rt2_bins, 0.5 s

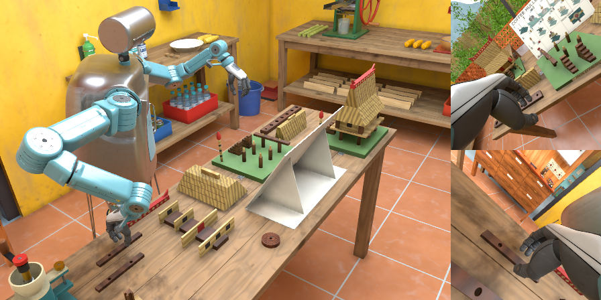R 49 -436 792, 0 0 -100, -70 72 0, 29, tips 15 25 125, 24 69 125, 6 69 125. L 547 294 937, 0 0 -100, -79 61 0, 27, tips 16 -26 124, 24 -68 126, 6 -68 125. Base. Camera 271 -1427 1641, 10 86 -50, 99 -14 -5

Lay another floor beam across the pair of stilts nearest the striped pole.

0 128 129 115 126 128 128 250 128 133 128 128 123 128 128 122 128 128 128 128 128 128 128 182 128 128 128 128 128 128 128 128 128 128 128 128
